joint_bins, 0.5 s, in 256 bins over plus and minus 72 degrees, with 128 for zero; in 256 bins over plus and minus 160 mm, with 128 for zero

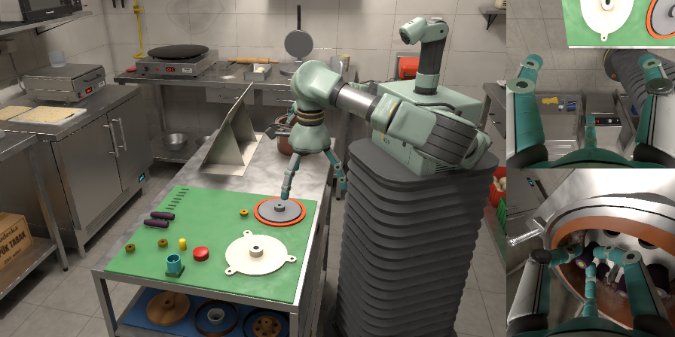R joints 118 126 -106 136 -155 104 61, 236 -590 95, 39 -36 -85, 0 92 -39, 23, tips 0 -23 145, 12 6 143, -19 11 146. L joints 120 40 -96 91 -113 129 -85, 491 236 302, 0 0 -100, 0 -100 0, 142, tips 0 82 147, 71 -41 147, -71 -41 147. Torso joints 376. Base. Camera 823 1020 779, -22 -86 -46, -96 26 -3

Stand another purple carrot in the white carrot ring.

112 107 162 130 144 155 103 48 128 127 128 131 130 129 126 129 128 128 128 128 128 128 128 128 255 128 128 128 128 128 128 128 128 128 127 128 128 128
